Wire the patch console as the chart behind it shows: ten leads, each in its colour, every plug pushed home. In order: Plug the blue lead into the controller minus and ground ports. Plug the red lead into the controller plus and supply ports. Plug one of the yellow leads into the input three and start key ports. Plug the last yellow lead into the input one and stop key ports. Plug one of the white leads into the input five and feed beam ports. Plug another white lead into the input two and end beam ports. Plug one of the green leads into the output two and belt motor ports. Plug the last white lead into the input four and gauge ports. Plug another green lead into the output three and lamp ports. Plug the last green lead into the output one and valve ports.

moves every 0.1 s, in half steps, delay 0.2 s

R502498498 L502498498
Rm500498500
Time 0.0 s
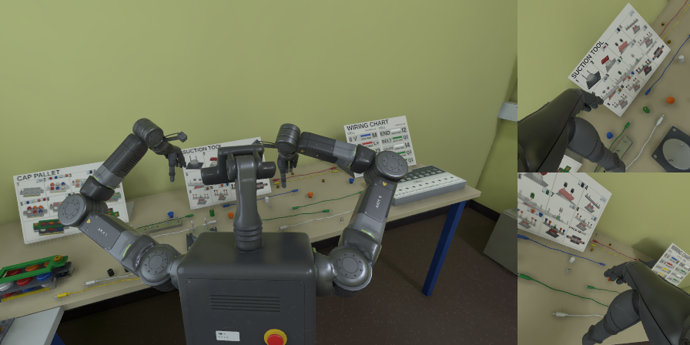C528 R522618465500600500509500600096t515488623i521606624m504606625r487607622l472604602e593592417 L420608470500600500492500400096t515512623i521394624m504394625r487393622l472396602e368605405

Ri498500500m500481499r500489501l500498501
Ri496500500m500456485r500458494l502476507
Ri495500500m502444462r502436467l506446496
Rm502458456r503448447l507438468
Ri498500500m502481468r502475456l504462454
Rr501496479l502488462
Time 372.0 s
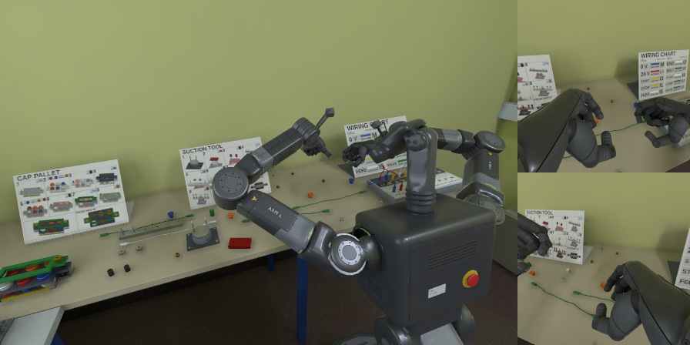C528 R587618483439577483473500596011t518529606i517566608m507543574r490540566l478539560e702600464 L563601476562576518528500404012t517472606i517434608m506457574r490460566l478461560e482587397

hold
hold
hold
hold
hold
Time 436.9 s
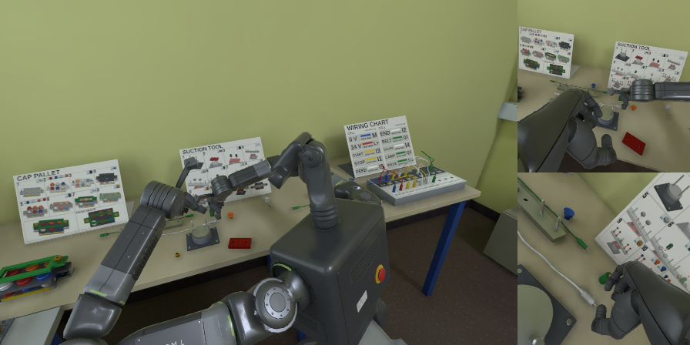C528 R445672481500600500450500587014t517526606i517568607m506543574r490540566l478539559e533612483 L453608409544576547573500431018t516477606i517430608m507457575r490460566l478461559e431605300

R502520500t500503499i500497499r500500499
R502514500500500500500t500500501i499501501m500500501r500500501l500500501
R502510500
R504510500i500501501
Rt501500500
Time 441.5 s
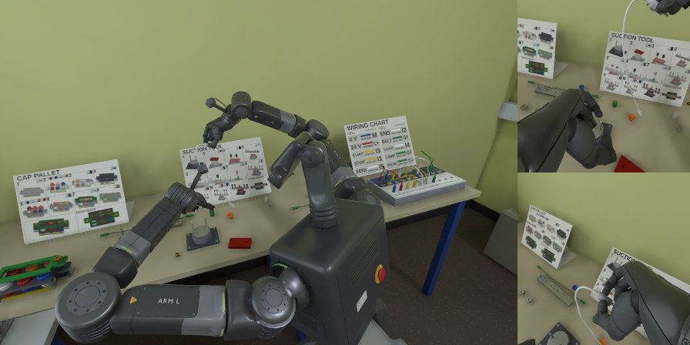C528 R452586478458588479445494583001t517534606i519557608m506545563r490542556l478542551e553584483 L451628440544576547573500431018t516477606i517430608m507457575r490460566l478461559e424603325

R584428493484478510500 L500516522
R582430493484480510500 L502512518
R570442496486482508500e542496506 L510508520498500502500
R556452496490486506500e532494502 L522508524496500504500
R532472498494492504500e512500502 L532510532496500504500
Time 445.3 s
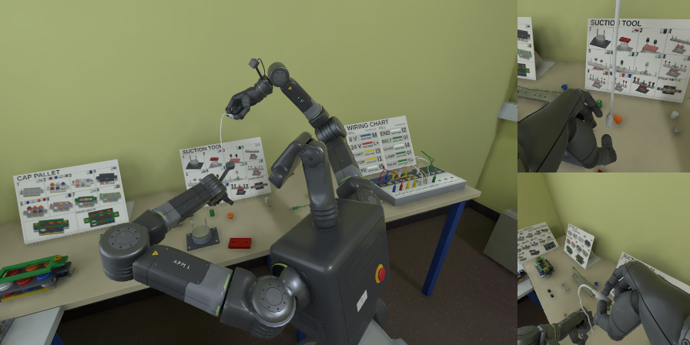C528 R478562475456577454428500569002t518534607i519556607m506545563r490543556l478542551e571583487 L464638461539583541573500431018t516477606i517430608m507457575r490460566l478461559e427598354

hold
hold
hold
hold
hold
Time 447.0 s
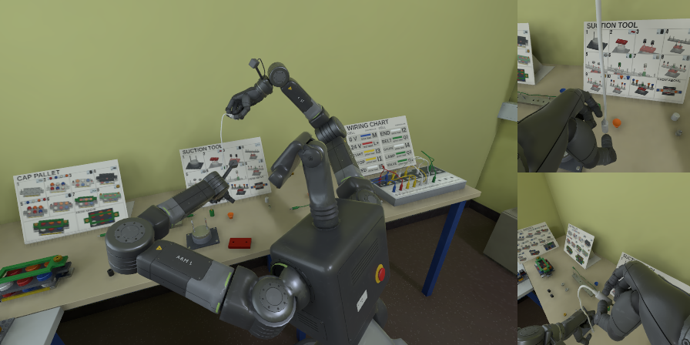C528 R478562475456577454428500569001t518534606i519556607m506545563r490543556l478542551e571583487 L465638465536584540572503431018t516477606i517430608m507457575r490460566l478461559e428597358

Lt501497500i501503500
L502498498t501495500i501505500
L504498500i501505500
Li500505500
Li500505500
L500498498t500499500i500505500
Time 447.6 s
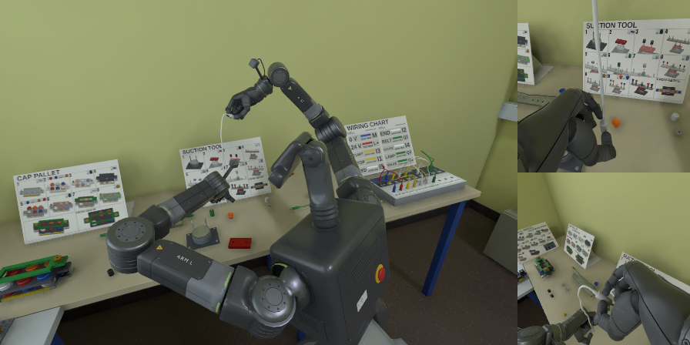C528 R478562475456577454428500569001t518534606i519556607m506545563r490543556l478542551e571583487 L465638465536584540572503431011t517472607i518435608m507457575r490460566l478461559e428597359

Lt500498500i501505500
Lt500496500i501505500
Lt500496500i501505500
Lt500496500i500505500
Lt500496500i500505500
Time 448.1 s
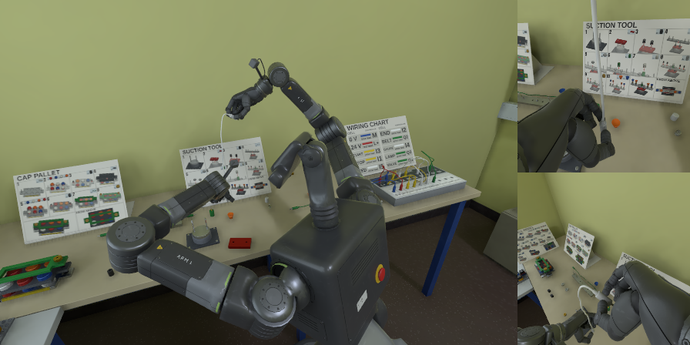C528 R478562475456577454428500569001t518534606i519556607m506545563r490543556l478542551e571583487 L465638465536584540572503431005t517469607i519442608m507457575r490460566l478461559e428597359

Lt500499498i500502498m500500499
Lt501497497i501504496m500500497r500500498l500500498
Lt501494496i501506495r500500497l501500497
Lm500500497
Lt500494497i501508496m500500497r500500497l501499497
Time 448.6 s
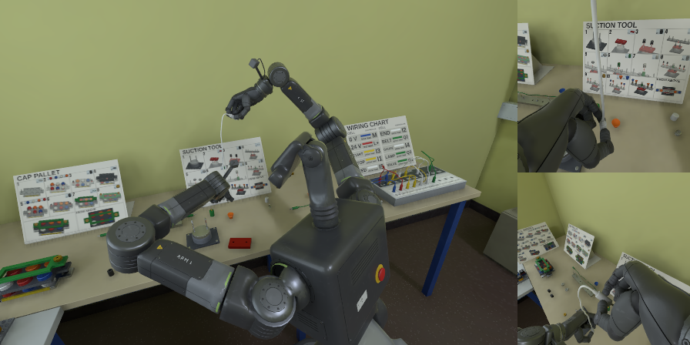C528 R478562475456577454428500569001t518534606i519556607m506545563r490543556l478542551e571583487 L465638465536584540572503431002t518467606i519444608m507456573r490460565l478461558e428597359

Lm500500497r500500497
Lm500500497l500500498
Lm500500497r500499497l500500498
hold
Lt500495497m500500497r500499497l500499498
R502516498 L496480492502500498500t500495498i501507497m500500497l500499498
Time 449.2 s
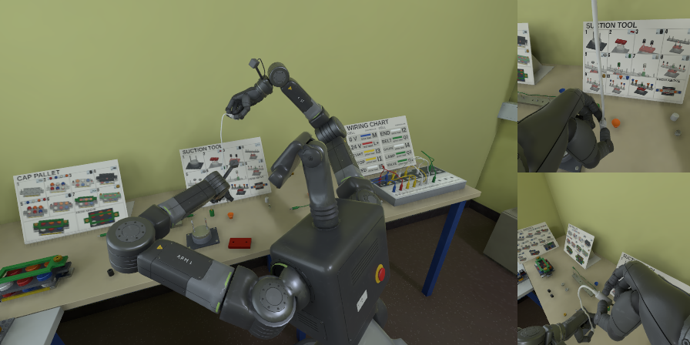C528 R478562475456577454428500569001t518534606i519556607m506545563r490543556l478542551e571583487 L465638465536584540572503431001t518466606i518444608m507456567r490459559l479460554e428597358

R504544500 L490454482t500496498m500500497r500499498
R506574504 L482426470502500498500m500499498l500499499
R508596506 L476406464502500496500r500499499e502470454
R506606504 L476396462i501506496r500499499e506466456
R506608504 L478394464498500498500e510464464
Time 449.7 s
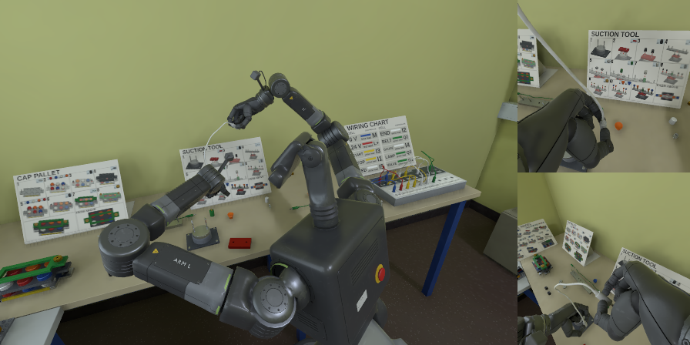C528 R478574476455577454428500569001t518534606i519556607m506545563r490543556l478542551e574589491 L462628461537583541572502431001t517466606i518444609m507456563r490458557l478459551e428595354

R502610500498498500500 L482392470496500500500t500497498
R496610494496498502500t501505498i500496499 L488386478494500504500
R488608484496500504500e526550510 L494386488490500510500
R480604476494500506500 L502384498486500512500
R476600468492500508500 L510384506482500514500e558430550
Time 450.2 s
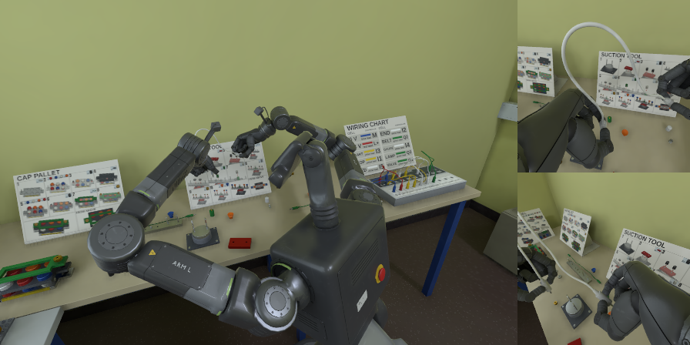C528 R478606475454575452428500569001t518534606i519556608m506545563r490543556l478542551e586608497 L457596454535585538573501431002t517466606i518444608m507455563r490457556l478458551e432582347

R470600464490500508500 L514386510482500518500e572428559
R472586466492500508500 L516400510484500518500e572438557
R476572470492500506500 L512418508486498514500e566454552
R486540480 L508446504492498508500
R494518488498500502500 L502476498
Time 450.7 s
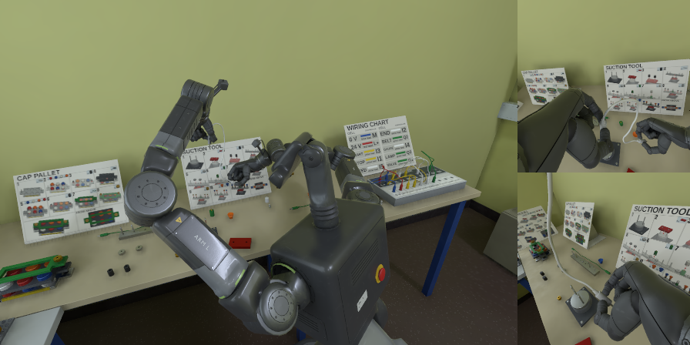C528 R471628468450569447427500569001t518534606i518556608m506545563r490543556l478542551e586618498 L459572456524594526572500431002t517466606i518444608m507455563r490457556l478458551e446568358

L498494496
hold
hold
hold
R500496500
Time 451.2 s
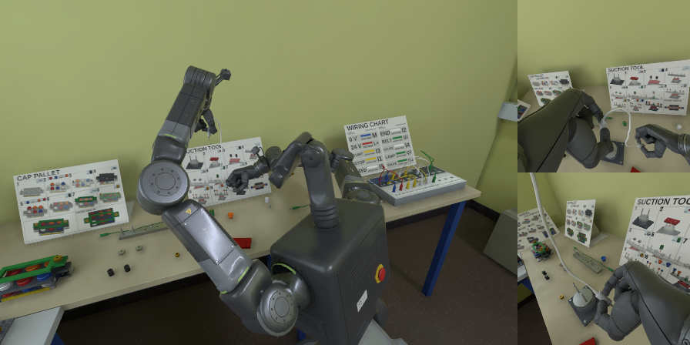C528 R469632466449567446427500569001t518534606i518556608m506545563r490543556l478542551e585621498 L459567456521595523573500431001t517466606i519444608m507455563r490457556l478458551e452564362

R500496500
hold
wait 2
Rt501503499i501497498
Rt500501500i500499500
Rt500499500i500501500
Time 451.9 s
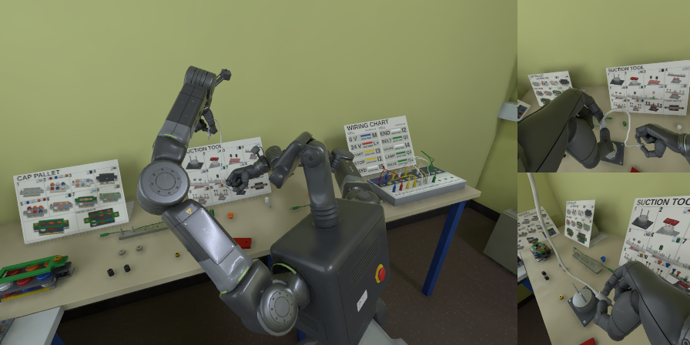C528 R470632467449567446427500569001t518534606i518556608m506545563r490543556l478542551e585621498 L460567456521595524573501432001t517466606i519444608m507455563r490457556l478458551e452564362

Rt500499500i500502500
Rt500498500i500502500
Rt500497501i500503500
Rt500493501i499508500m500499503r500499502l500499501
Rt499490499i498511499m500500506r500500504l501497503
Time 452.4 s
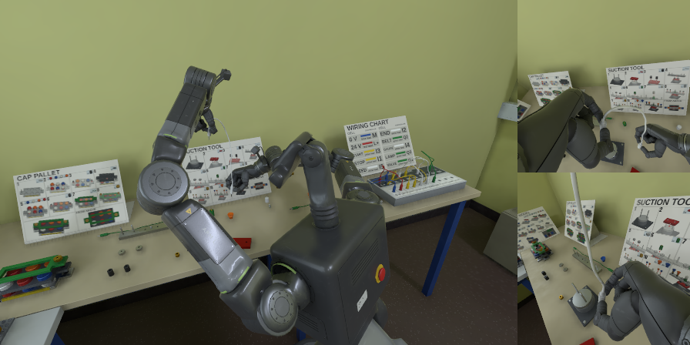C528 R470632467449567446427500569004t518533607i519558608m506545563r490543556l478542551e585621498 L459567456521595524573501432001t517466606i519444608m507455563r490457556l478458551e452564362

Rt499494499m500498507r500499505l500499504
Rm500500506r500497505l501498504
Ri500502500m500500505r500497504l501499506
Rm500501504r500498503l501499504
Rr500500502
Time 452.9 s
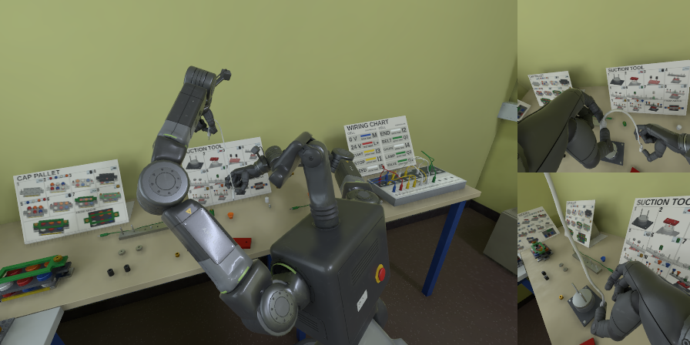C528 R470632467449567446427500569018t517523607i517570607m506543570r490542561l478540555e585621498 L459567456521595524573501432001t517466606i519444608m507455563r490457556l478458551e452564362

Rr500500502l500500501
R500498498l500500501
R502502500r500500502
R504508502502500498500
R506518504
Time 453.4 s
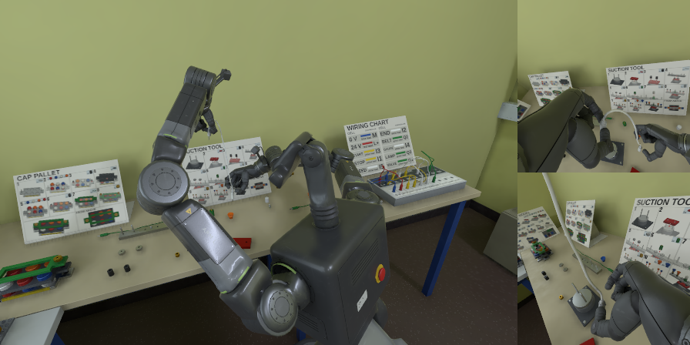C528 R470632467449567446427500569019t517524607i517571607m506544574r490540565l479539559e585621498 L459567456521595524573501432002t517466606i518444608m507455563r490457556l478458551e452564362

R506524504
R506528506502500498500
R504524504
R502512500
R502502498
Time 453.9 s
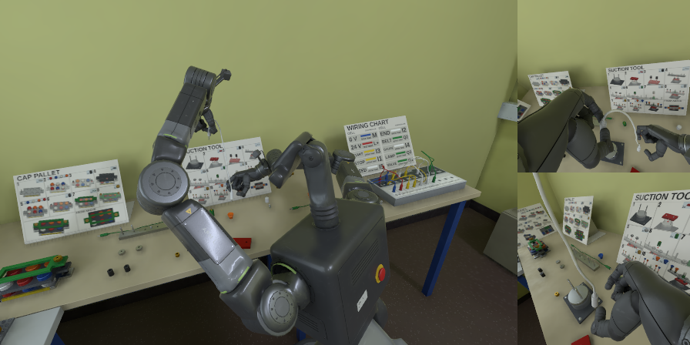C528 R471638469450569447427500569019t517524607i517571607m506544574r490540566l479539559e588623498 L460567456521595524573501432002t517466606i518444608m507455563r490457556l478458551e452564362

hold
hold
hold
hold
R498498496
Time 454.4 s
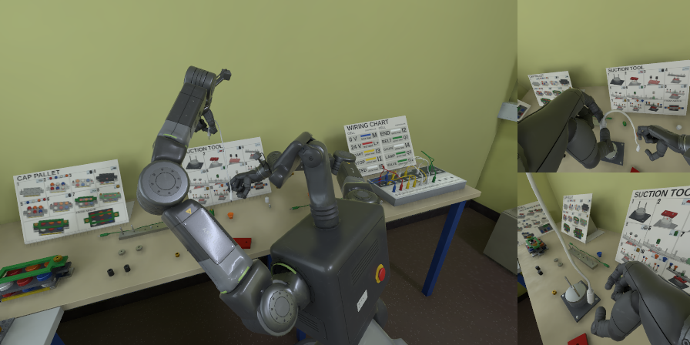C528 R471639469450569447427500569019t517524607i517571607m506544574r490540566l479539559e588623498 L460567456521595524573501432002t517466606i518444608m507455563r490457556l478458551e452564362

hold
hold
hold
R498496492496500496500
R496494488492498492500
R494492486492498492500
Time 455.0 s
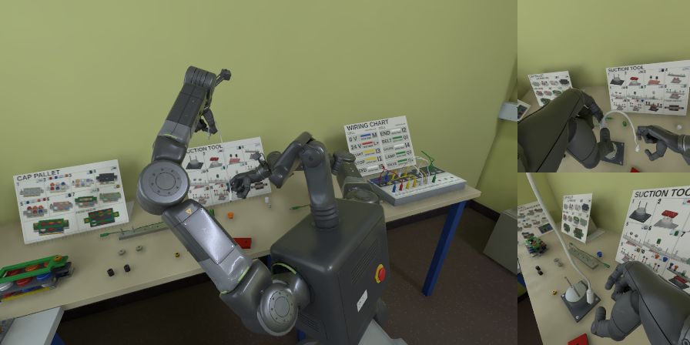C528 R471639469450569447427500569019t517524607i517571607m506544574r490540566l479539559e588623498 L459567456521595524573501432002t517466606i518444608m507455563r490457556l478458551e452564362

R492492484494498496500
R490492482496498498500
R488492484
R492494490
hold
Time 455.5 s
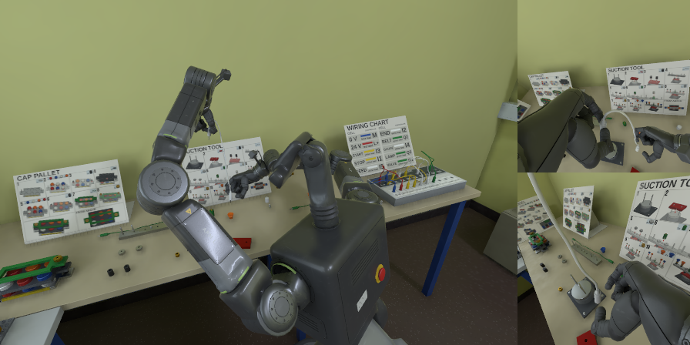C528 R469638465454567442426508567019t517524607i517571607m506544574r490540566l479539559e584622498 L459567456521595524573501432002t517466606i518444608m507455563r490457556l478458551e452564362

hold
hold
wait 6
R496498492t500503500i500497500
R494496490t501505500i501495500
R494496492
